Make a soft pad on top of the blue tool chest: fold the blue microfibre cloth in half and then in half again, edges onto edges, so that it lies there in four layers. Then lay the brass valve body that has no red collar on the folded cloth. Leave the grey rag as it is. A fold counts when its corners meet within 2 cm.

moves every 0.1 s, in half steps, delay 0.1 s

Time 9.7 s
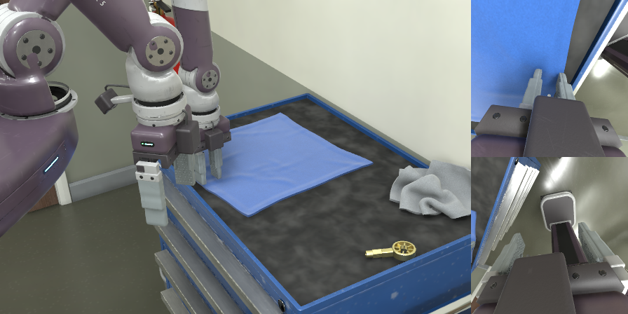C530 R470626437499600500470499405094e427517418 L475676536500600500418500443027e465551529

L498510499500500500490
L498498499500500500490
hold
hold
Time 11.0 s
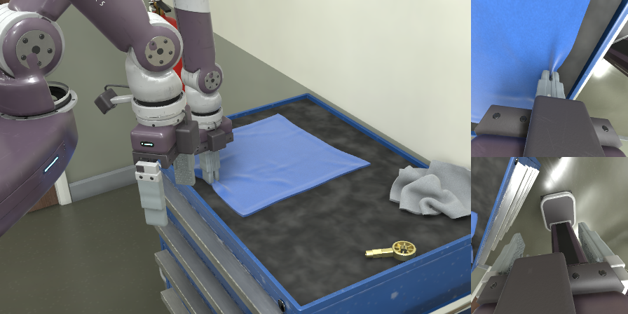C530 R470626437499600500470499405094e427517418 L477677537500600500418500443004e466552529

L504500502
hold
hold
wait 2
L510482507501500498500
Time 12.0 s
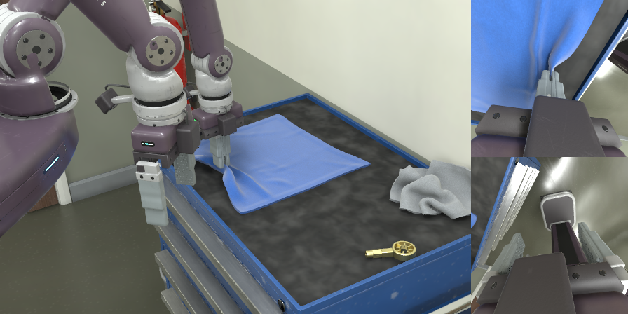C530 R470626437499600500470499405094e427517418 L484669542501600501418501443004e465547528

L549430531502500496500
L553432533502500496500
L553434536504500497500
L559440539504500497500
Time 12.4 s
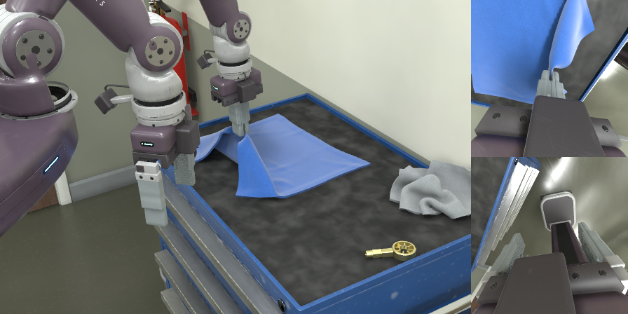C530 R470626437499600500470499405094e427517418 L495654549504600502418504444004e463538526

L561452538503500495500
L565484540503500495500
L567516544503500495500
L564542542503500495500
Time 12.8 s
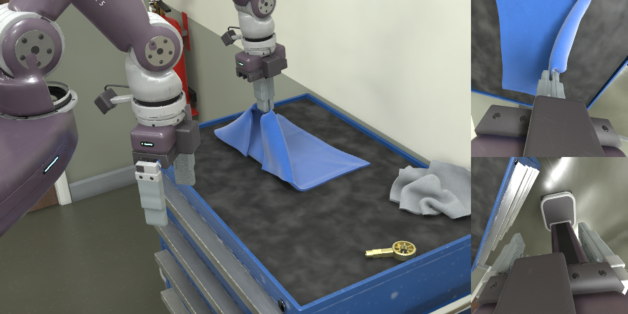C530 R470626437499600500470499405094e427517418 L509647558506600504418507444003e465539526

L560554540504500493500
L558558536506500494500
L554560534506500494500
L551562532504500493500
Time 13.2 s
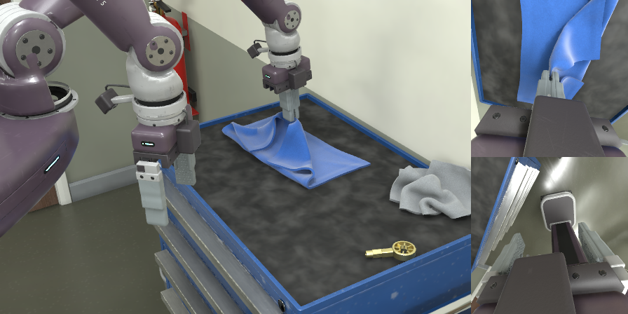C530 R470626437499600500470499405094e427517418 L522659566508600506418510444003e472556531

L549562531504498493500
L540554526
L531540519505500496525
L515520510
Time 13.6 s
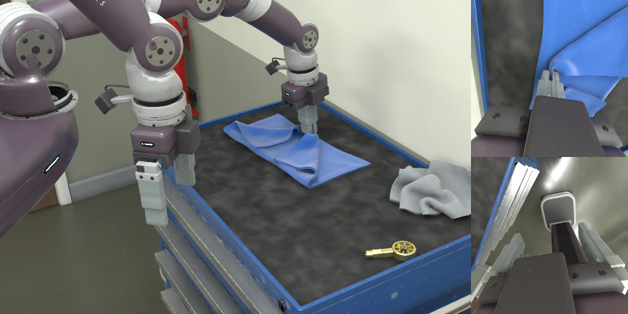C530 R470626437499600500470499405094e427517417 L531670572510599507418512443003e476578534

L504504502502500496514
L500496500
L502494501
hold
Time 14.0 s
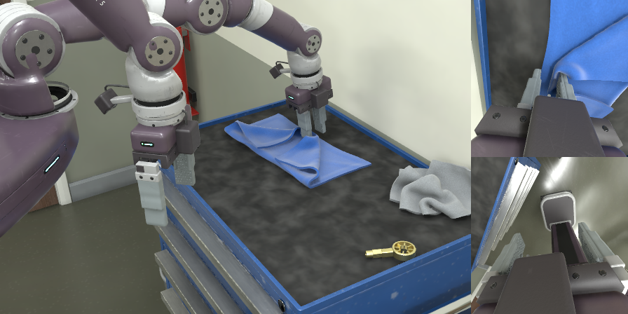C530 R470626437499600500470499405094e427516417 L534672574511599508418514444030e477584534

L498496499
hold
hold
hold
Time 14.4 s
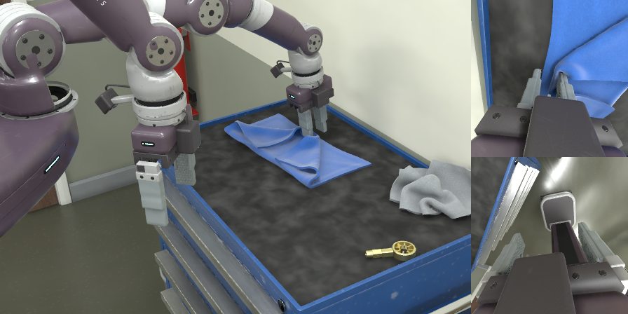C530 R470626437499600500470499405094e427517418 L535672574511599508418514444030e477584534

hold
L495496497
hold
L495496497
hold
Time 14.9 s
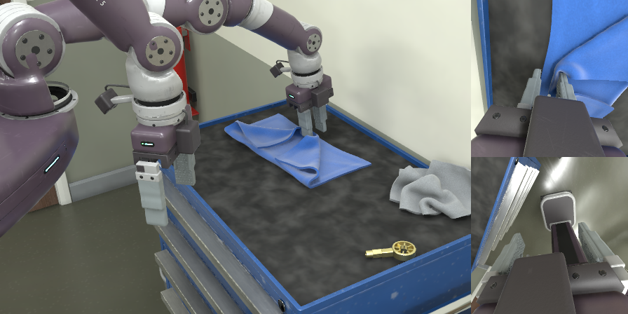C530 R470626437499600500470499405094e427517418 L534672574511599508418514444030e477584534

hold
L493474492500506500505
L488452484500512500507
L480450471498520504500
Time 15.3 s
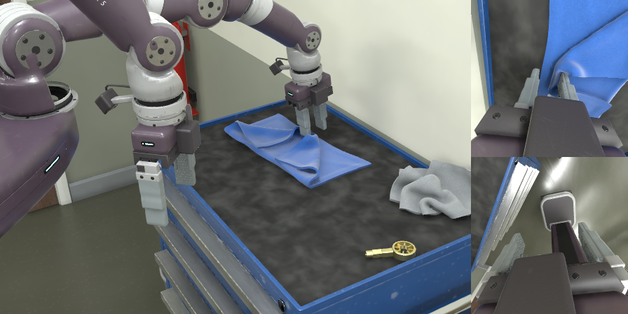C530 R470626437499600500470499405094e427517418 L534669573512599508417514446037e477581534

L468464458498528508500
L464478453498532508500
L466490454498532508505
L468498455495532509500
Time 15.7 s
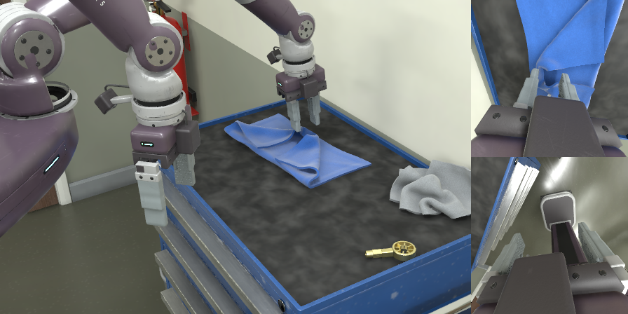C530 R470626437499600500470499405094e427517418 L528663565509599505407510464042e476566531

L466504454495532509500
L468512455498532508500
L468520455498532508500
L472526460496528507500
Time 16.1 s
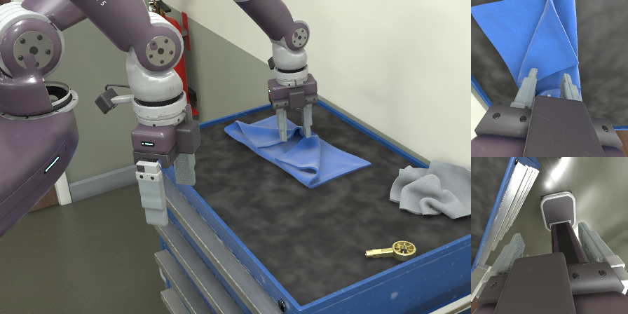C530 R470626437499600500470499405094e427517418 L522665556504600502401504487042e476561528

L475530466497522505504
L485520478498512504500
L493504492500504500497
L496498498
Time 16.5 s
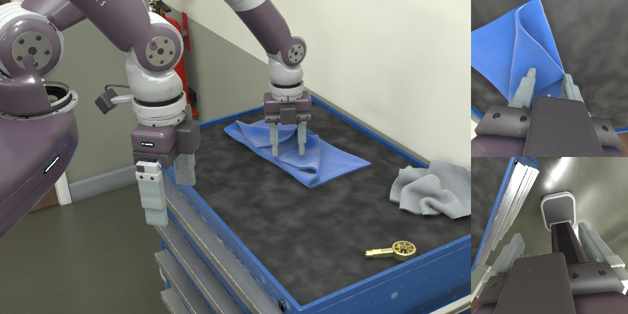C530 R470626437499600500470499405094e427517418 L518670550500600500400500501046e477562526

L496496498500500500500
L496496498500500500507
hold
L498498499
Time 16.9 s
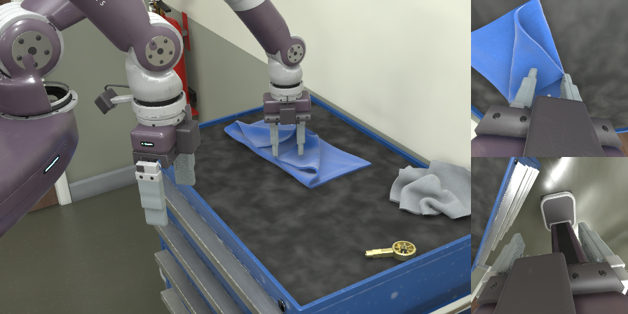C530 R470626437499600500470499405094e427517418 L518670550500600500400500501043e477561526

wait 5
L498498499
hold
hold
L498498499500500500478
L494500499
L489504499500498500500
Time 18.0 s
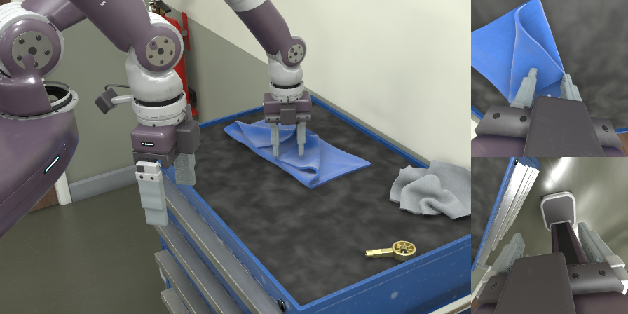C530 R470626437499600500470499405094e427517418 L518670550500600500400500501031e477562526

L489506499
L489504499500496500500
L488504498
L488506498500498500500
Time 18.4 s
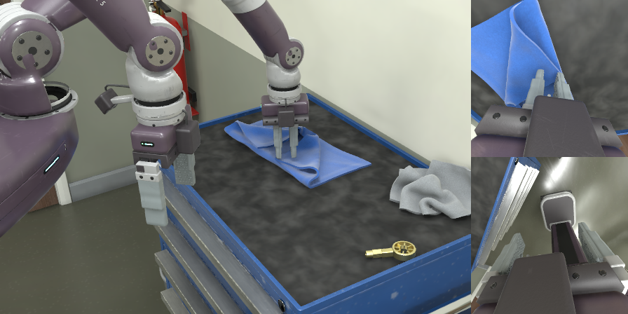C530 R470626437499600500470499405094e427517418 L517672550500600500400500499021e477562526

L490506497500498500500
L492506498
L496508500
L496510498
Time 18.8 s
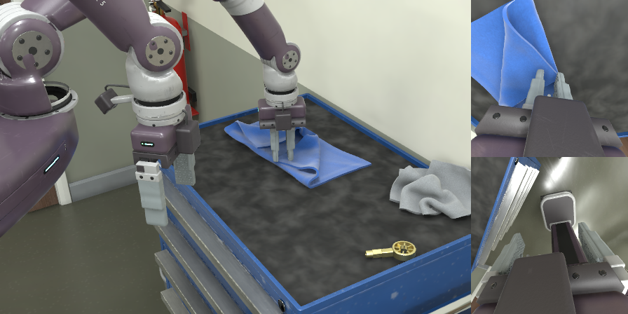C530 R470626437499600500470499405094e427517418 L515674550500600500400500498021e476563527

L496510498
L496510498
L496494498
hold
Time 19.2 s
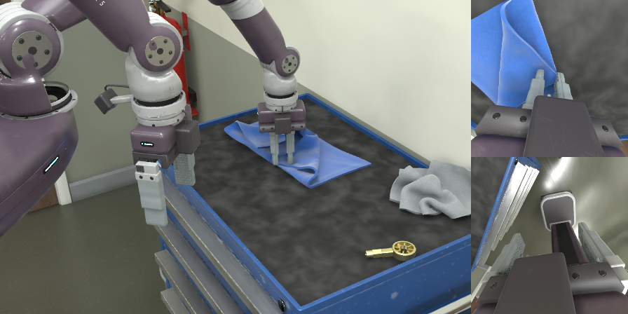C530 R470626437499600500470499405094e427517418 L515675550500600500400500498021e477565527

L498498499
L498500499
hold
hold
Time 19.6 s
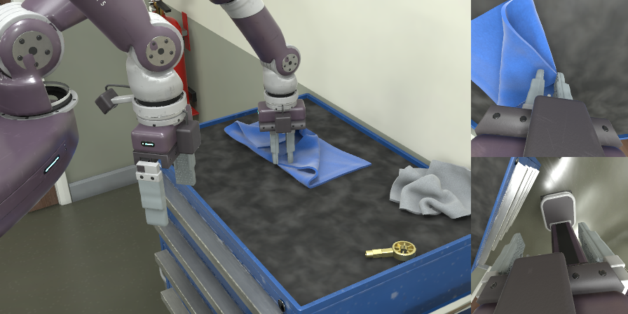C530 R470626437499600500470499405094e427517418 L515675550500600500400500498021e476564527

L501498498500500500494
L503498499500500500490
L503498499
L504498500500500500496
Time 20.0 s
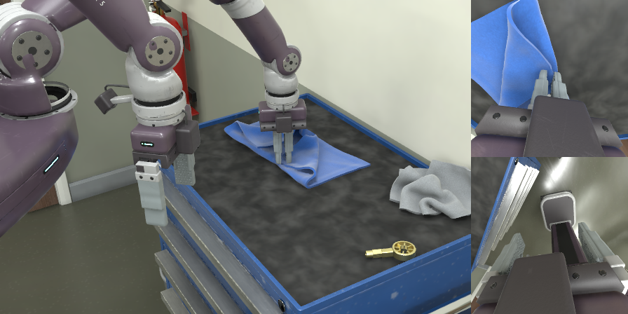C530 R470626437499600500470499405094e427517418 L515675550500600500400500498011e477564527

L505498498
L505496498
L504496497
L504496497
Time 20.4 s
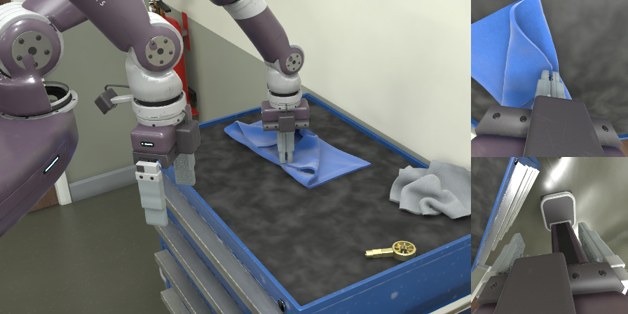C530 R470626437499600500470499405094e427517418 L517674550500600500400500498005e477565527

hold
L500496500
L498494499
L500488500
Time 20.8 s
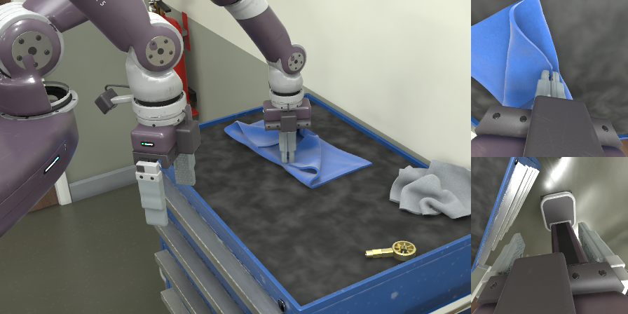C530 R470626437499600500470499405094e427517418 L518674550500600500400500498005e477565526

L512472500
L522462498
L517470498
hold
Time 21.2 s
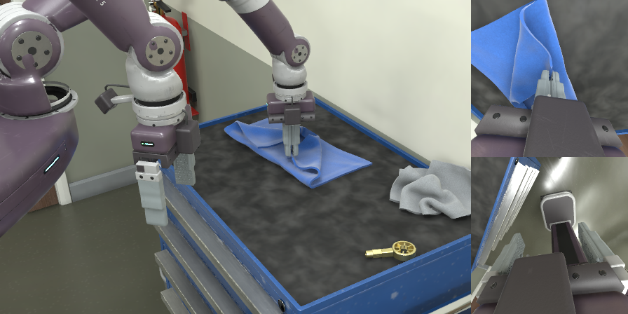C530 R470626437499600500470499405094e427517418 L520670550500600500400500498005e478563526

hold
hold
hold
L512484500503500495500
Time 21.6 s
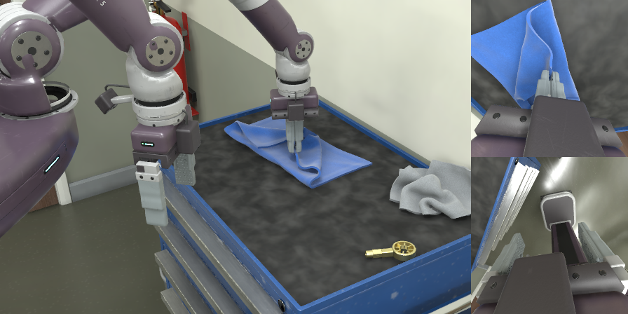C530 R470626437499600500470499405094e427517418 L521668550500600500400500498005e478563525

L528470499505502491500
L545456497507506488500
L557452497507506483500
L567462498509508480500
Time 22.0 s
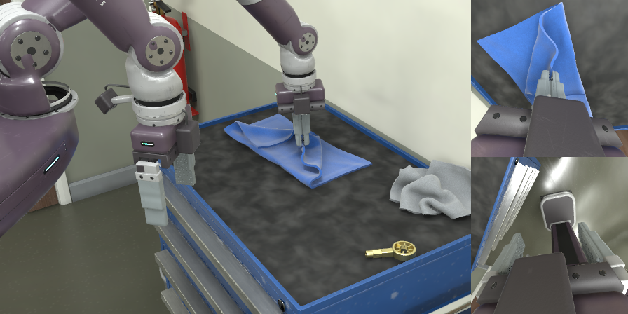C530 R470626437499600500470499405094e427517418 L527663550505600503400505500005e478560524

L573478499509508480500
L572508498508508481500
L567534498507506483500
L554546497506504485500
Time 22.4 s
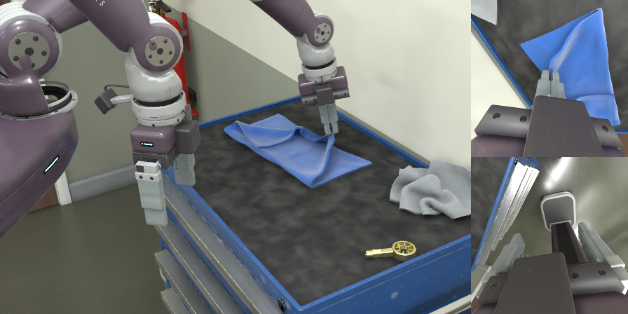C530 R470626437499600500470499405094e427517418 L543659550519598508402519506004e481562521

L540540497507504488500
L522522498505502491500
hold
hold
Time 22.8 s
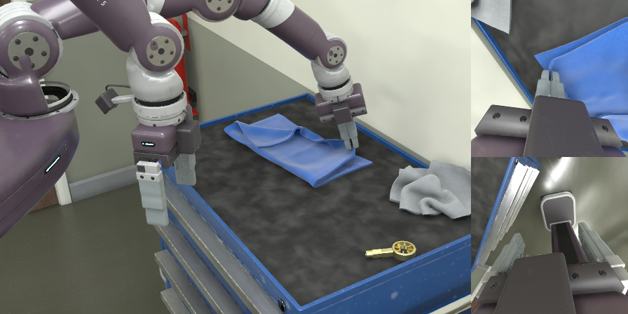C530 R470626437499600500470499405094e427517418 L552667549527596511404526509004e483574520

hold
hold
L505506496
L510512494
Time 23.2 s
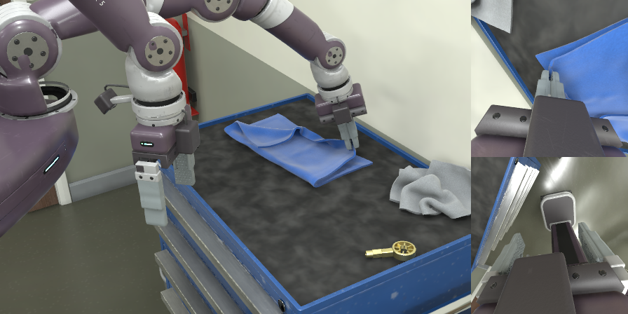C530 R470626437499600500470499405094e427517418 L552667549528595511404527509004e483574520

L511518492500502500500
L511520492
L511518492
L508514493500500500518
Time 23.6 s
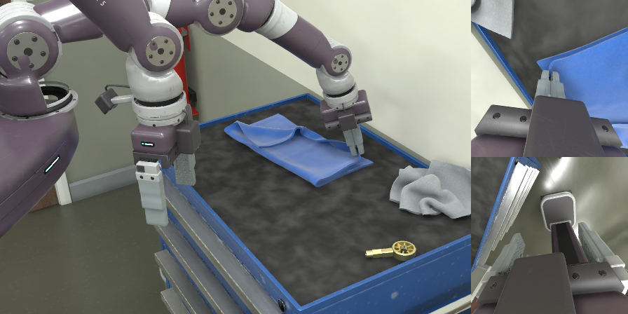C530 R470626437499600500470499405094e427517418 L555671548527596511404526510004e484580519

L505504496
L501498498501500498514
L501492498
L502490496
